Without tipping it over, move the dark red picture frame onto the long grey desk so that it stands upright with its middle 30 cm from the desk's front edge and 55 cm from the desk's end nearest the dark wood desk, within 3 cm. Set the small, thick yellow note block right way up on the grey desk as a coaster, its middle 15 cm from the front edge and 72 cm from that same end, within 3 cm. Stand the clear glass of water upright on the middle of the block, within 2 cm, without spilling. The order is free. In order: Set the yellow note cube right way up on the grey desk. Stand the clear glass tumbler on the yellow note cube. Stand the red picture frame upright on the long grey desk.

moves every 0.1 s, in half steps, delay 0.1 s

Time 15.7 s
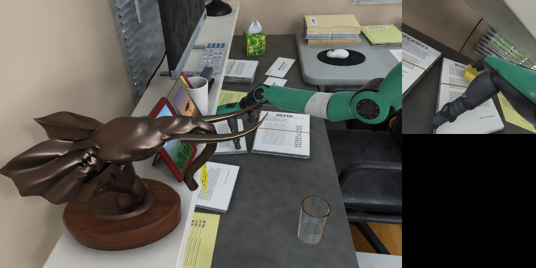C538 R507699502479597510411476540119t569466636i533653642m506658648

R484502501504506498500t504499497
R484500501504506498500t507499496
R482500501503506500500t506500497
R483502499501506498500t502500499
R484500501501506498500t502500499
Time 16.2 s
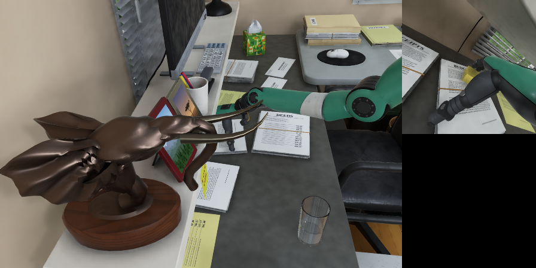C538 R502700502480597513413476544119t576466634i533653642m506658648

R484500501503504500500t502500499
R482500501503504500500
R482502501504506498500t502500499
R484502501504506498500t502500499
R484500501503504500500
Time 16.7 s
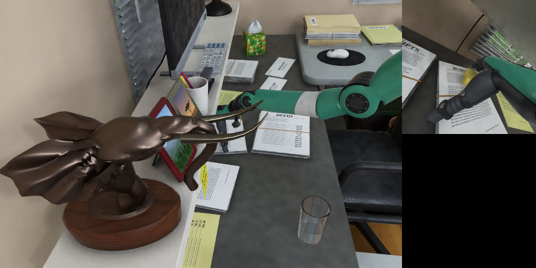C538 R498701503482597516415477548119t578466633i533653642m506658648

R487500500t502500499
R493500500501502498500
R497500500t502500499
hold
Rt502500499
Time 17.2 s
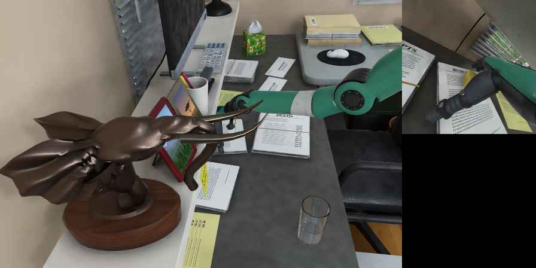C538 R495701503484597518416477550119t581466631i533653642m506658648

Rt502500499
hold
Rt502501499
hold
R500502500t502501499
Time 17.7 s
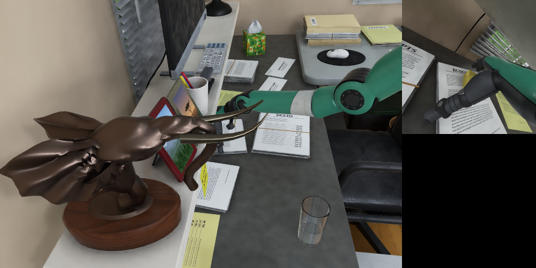C538 R495701503484597518416477550119t584467630i533653642m506658648

R500506500498502499500t502500499
R500508500497502498500
R500510500495500496500t502500499
R500510500495500496500t502500499
R498508499497502498500
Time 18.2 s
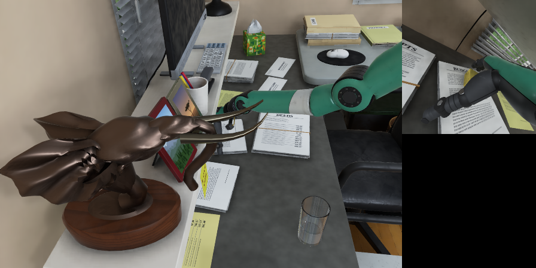C538 R495703503486598516416479551119t587467629i533653642m506658648

R500508500497502498500t502500499
R500506500496500499500t502500499
R499504502
Rt502501499
Rt502501499i499498501
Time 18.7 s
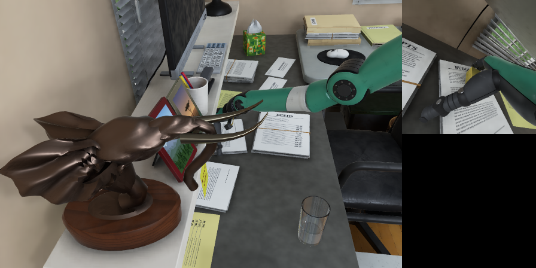C538 R495705503487598513417482552119t590468627i533654642m506658648

hold
Rt502500499i498497502
Rt502500499i499497502
R503500500
R504500498t502500499
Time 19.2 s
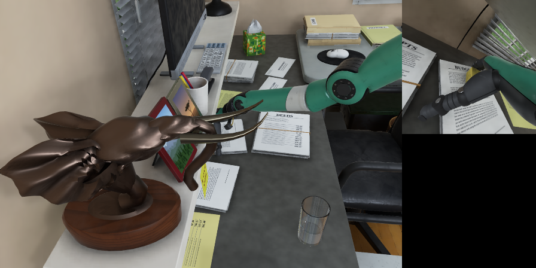C538 R495705503487598513417482552119t593468626i532652643m506658648

R507502498t502500499i501500500
R508502496500500497500i502501499
R511500496t502500499i503503498
R511500496
R511500496t502500499i500498501
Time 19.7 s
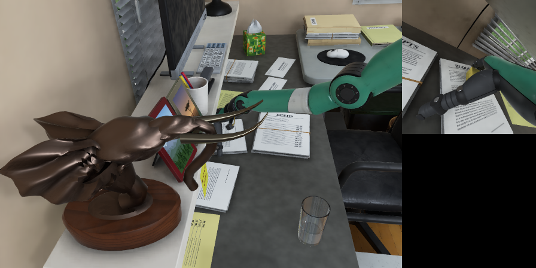C538 R497705502488598513416483552119t595469625i534653642m506658648

R508498496t504501497i498497502
R509498494t505501496i497497502
R511498496t505500496i496497502
R511500496498500499500t502500499i497497502
R511502496t502500499i498498501
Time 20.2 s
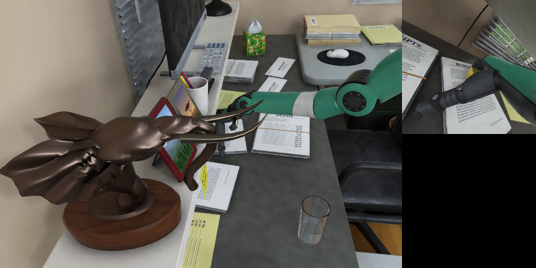C538 R500704501488598513416483552119t601470621i532652643m506658648

R511500496t503501498i501500500
R512500494t506500495i503503498
R510502493t505501496i505504498
R509502494i506503498
R510500497t504500495i505503498
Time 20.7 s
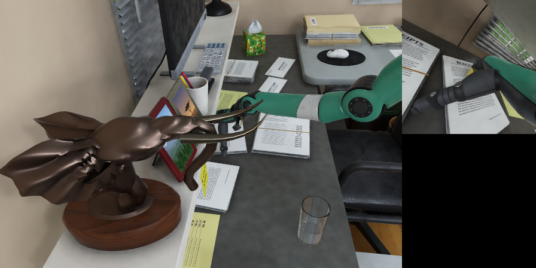C538 R503704499488599512416483552119t607473618i533651643m506658648

R510498497498500499500t503500498i500501499m499499501
R511500496i497500500
R511500496t502500498i496499500
R511500496t504497494
R509500494500500497500t505498494i499500500m500499500
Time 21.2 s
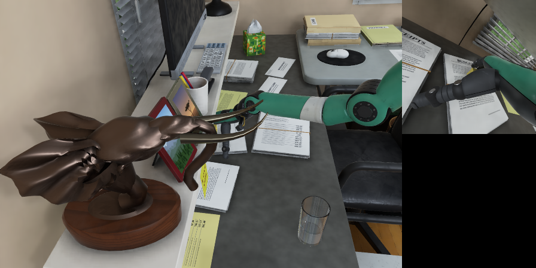C538 R505704498489599512416484552119t612476616i534653642m505658648

R509500494t503500497i499498502
R511500496t504500495m501500499
R511498496t505499492i499500500
R511500496t505500494i500501499
R511500496t502500498i500504497
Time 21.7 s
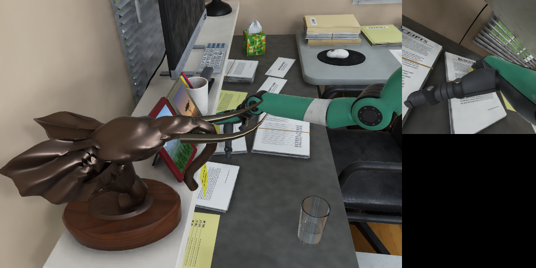C538 R508704497490599512416485552119t619476608i533651643m506658648

R511500496t502501499i501504498
R511502496t503501497i501504498
R511500496498500499500t505501495i501504498m499500501
R511500496t505501494i500500499
R510500497t505501493m499499502
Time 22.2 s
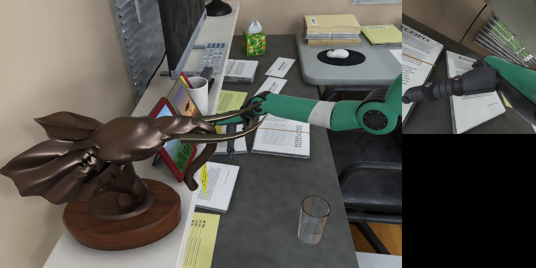C538 R511704495490599511416486552119t624479603i533655641m506659647

R510500497t506500490i500499501m499498502
R511500496i500497503
R509500494t502500497m500498500
R508500496t501501498i500499500m501501498
R510498497500500497500t501501499i500501499m502503497
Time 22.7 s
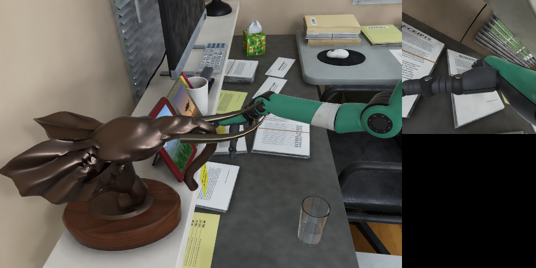C538 R514704494490599511416486552119t632481593i533652643m505657649

R511498496t502501498m501502499
R509498494
R509500494t501500498m499498501
R509500494t502499496m499497501
R511500496m498496502
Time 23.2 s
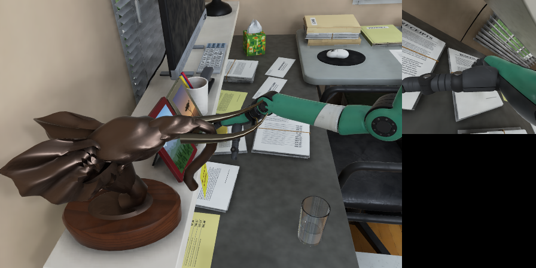C538 R517704493491599511416487552119t634484593i533652642m506659647

R511500496498500499500t501500498m499496502
R511498496m499498502
R511498496m500500501
R508500496m501502500
R504500498m502503498
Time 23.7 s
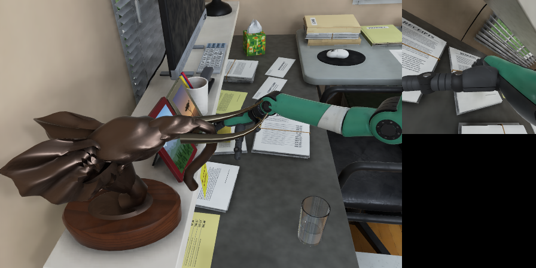C538 R520704492492599510416487552119t635484589i533652642m505656650

Rm502503497
Rm501501498
Rm499500500
Rm499499501
hold
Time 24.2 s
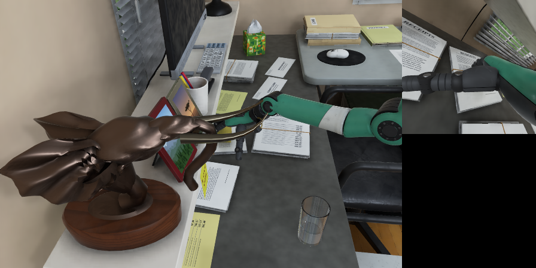C538 R520704491492599510416488552119t635483589i533652642m507659647

hold
R499500502
R495498506498496499500
R493496510497492498500
R489494514497488498500
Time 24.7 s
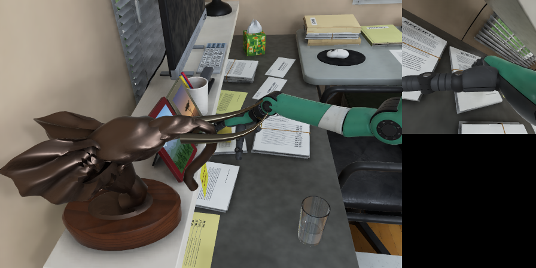C538 R520704492492599510415488551119t635483589i533652642m506658648

R488496519495486496500
R485492523495484496500
R486492522495482496500
R485492523496482495500
R485494523495482494500
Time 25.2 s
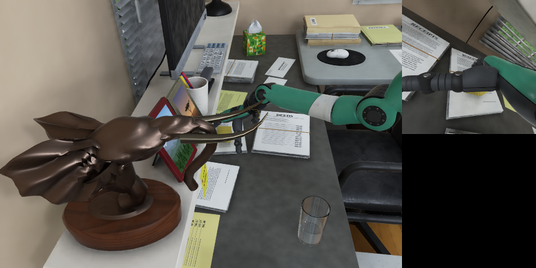C538 R516702497494600505408493539119t635483589i533652642m506658648

R485492523495482494500
R487490520495484496500
R487492517497488498500
R490496513498490496500
R494496508
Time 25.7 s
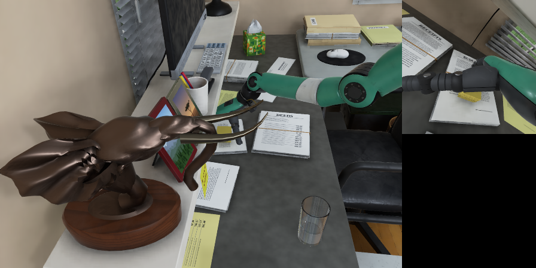C538 R513701503499600501403499524119t635483589i533652642m506658648

R498496503498498499500
hold
hold
hold
Rt477494527i497480511m500476507
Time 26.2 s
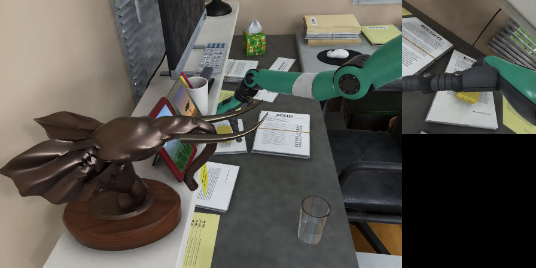C538 R512700504500600500402500521119t635483589i533652642m506658648

Rt440493551
Rt401501557m500480505
Rt411509538i499492504m500490501
hold
Rt479506503
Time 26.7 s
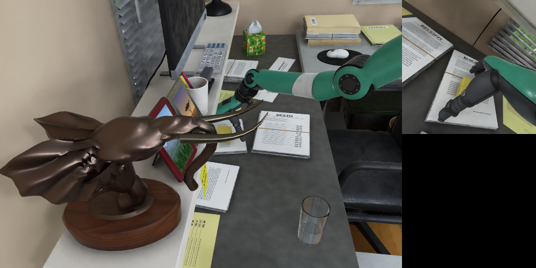C538 R512700504500600500402500521119t545479649i530633652m506634655

Rt492502501
hold
Rt497500500
Rt498508502i500495501m500495500
R500500500500498500500t499514502i500489501m500490500
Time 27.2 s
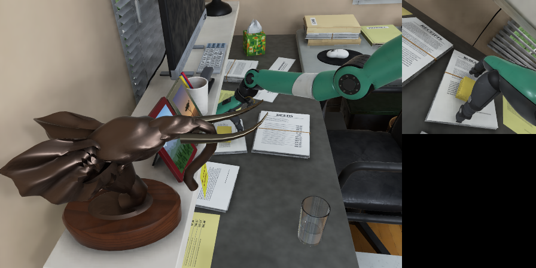C538 R512700504500600500402500521119t522486652i530629654m506630655

R499502502t500512501i500489500m500489500
R499502502500498500500t500510500m500489500
R499502502500496500500i500494499m500488500
R500502503500494500500i500489500m500488500
R500502503500494500500t500502498i500489500m500489500
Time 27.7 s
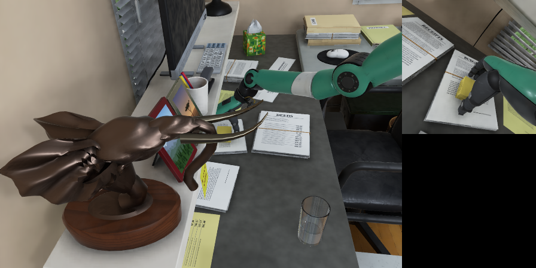C538 R512701504500600500402500519092t521503655i530615655m506615655

R499502502500494500500t500507499i500496500m500495500
R500504500500496500500t501500500m500499500
R502504501499496502500t500505500i500496500m500498499
R500502503500496500500i500498500m500499500
R500500503500498500500
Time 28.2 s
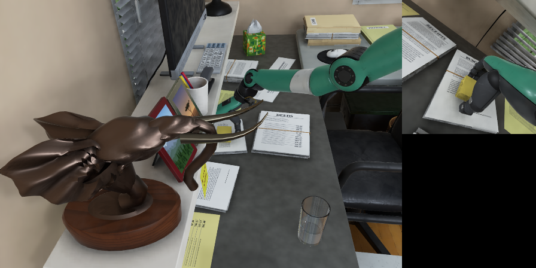C538 R512702504500600500401500514080t522506653i530606655m506606655

R500500500t500499500
Rt500505500i500496500m500497500
Rt500501500i500500499m500499500
Rt500503500i500499500
Ri500502500m500501500
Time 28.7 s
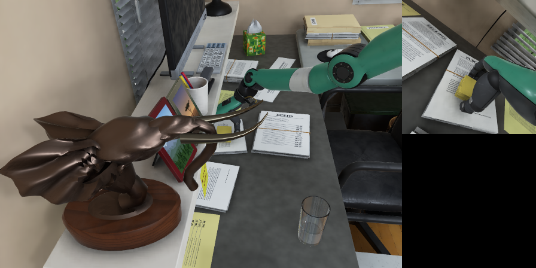C538 R512702505500600500401500513071t521511653i530602655m506603655

Rt500504500i500495500m500495500
Rt500509500i500489500m500489500
Rt500511500i500488500m500488500
Rt500511500i500490500m500489500
Rt500499500i500499500m500500499
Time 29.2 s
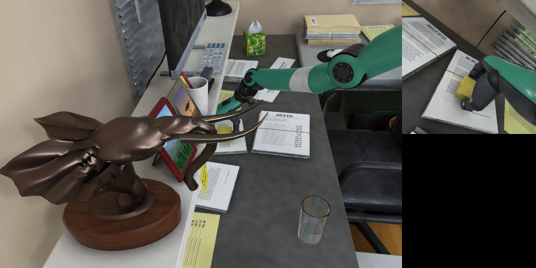C538 R512702505500600500401500513057t522517654i530595655m506595655

Rt500504499i500498499m500499499
Rt500510499i500496499m500498499
Rt501513498i500494499m500497499
Rt501511499
Rt501513499i500491499m500494499
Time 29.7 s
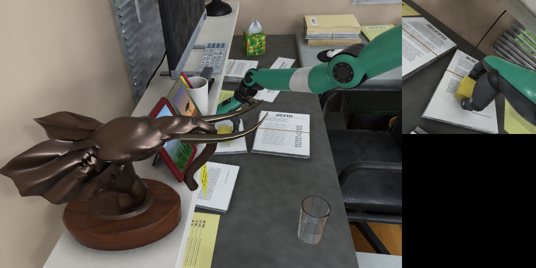C538 R512702505500600500401500513056t521518653i530594654m506595655

Rt500512499
hold
hold
R501496498
R504492498
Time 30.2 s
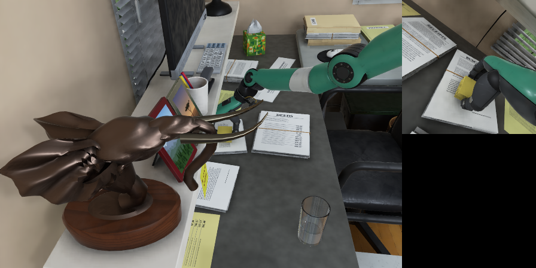C538 R512702505500600500401500513055t521518653i530593654m506594655

R508484493500498500500
R513474490
R525466481500496500500
R539466469500492500500
R547472458500490500500
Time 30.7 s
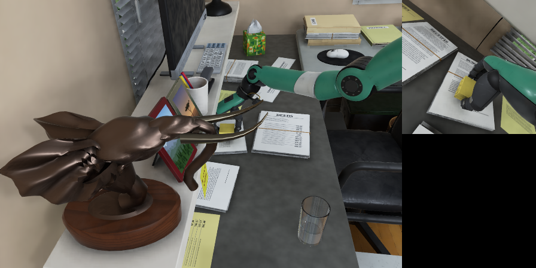C538 R515696502500600500401500511055t521518653i530593654m506594655

R548480451500488500500
R548486446498486499500
R550488448498486499500
R548490446498486499500
R548492446498486499500
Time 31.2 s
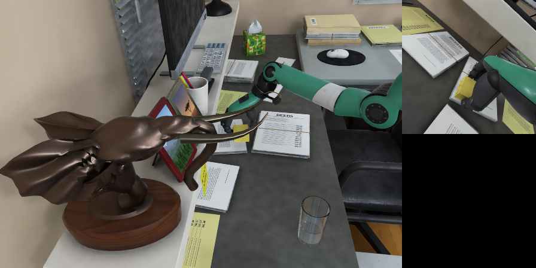C538 R528690489499600501400499500055t521518653i530593654m506594655

R547494448498484499500
R548496446497484498500
R550498445497484498500
R550498445498482499500
R547500445498482499500
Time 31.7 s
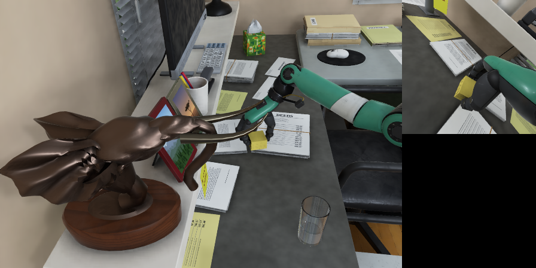C538 R542688474500600501401500485055t521518653i530593654m506594655

R544502446498482499500
R544504446498482499500
R542508444498480499500
R544512443498480499500
R544514443498480499500
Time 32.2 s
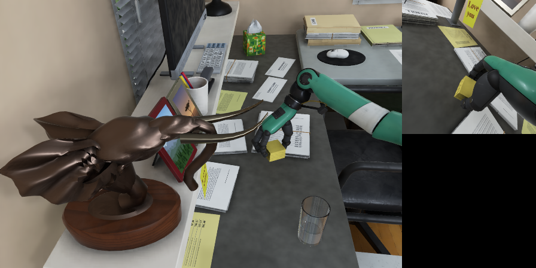C538 R555689458499600501405500468055t521518653i530593654m506594655

R544518443498478499500
R542520444498478499500
R540520448498480499500
R535520451498480499500
R529516459498484499500
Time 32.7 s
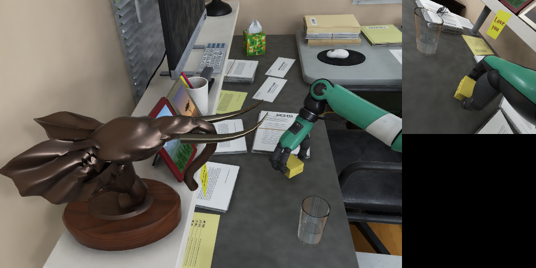C538 R567694442500600500413500450055t521518653i530593654m506594655

R521514469498488499500
R515510481500492500500
R507504490
hold
R500500500498500499500
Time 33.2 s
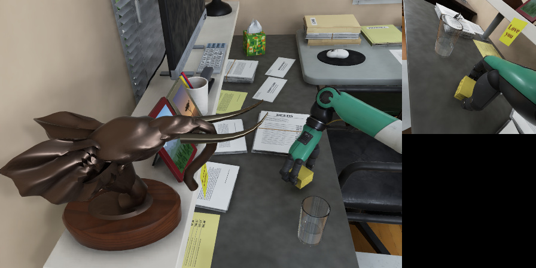C538 R572697435500600500419500441055t521518653i530593654m506594655

hold
hold
hold
R498502499
R498506496t502513499
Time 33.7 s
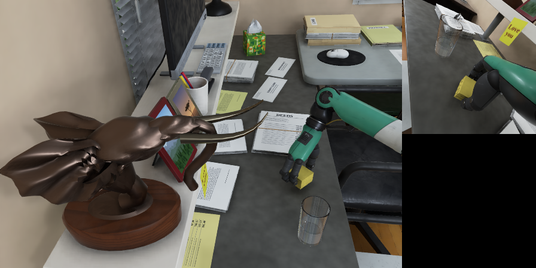C538 R572697435500600500419500441055t521518653i530593654m506594655

R500510497
R501510498
R500510500
R500510500
R500510500
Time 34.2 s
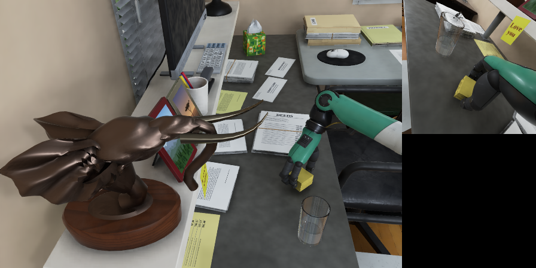C538 R572700434500600500419500441055t522518653i530593654m506593655

R502510501
R502508501
R500508500
R500508500
R500506500t500513498m500496499
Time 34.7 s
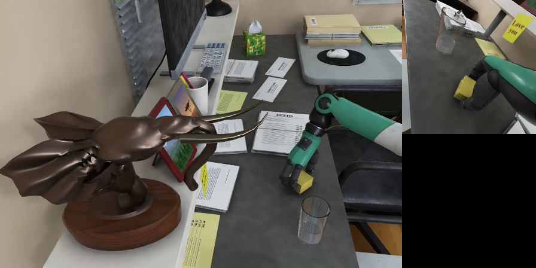C538 R572703434500600500419500441055t522518653i530593654m506593655

R500504500
R500504500
R500504500
hold
R500502500
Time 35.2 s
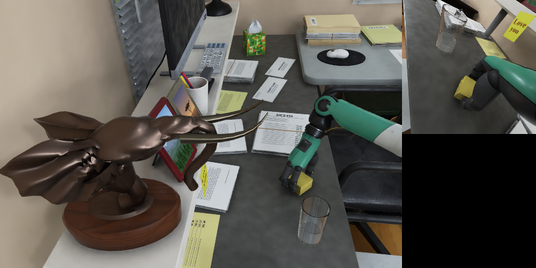C538 R572704434500600500419500441055t522518653i530593654m506594655

R500502500
R500502500
R500502500
R500500500
hold
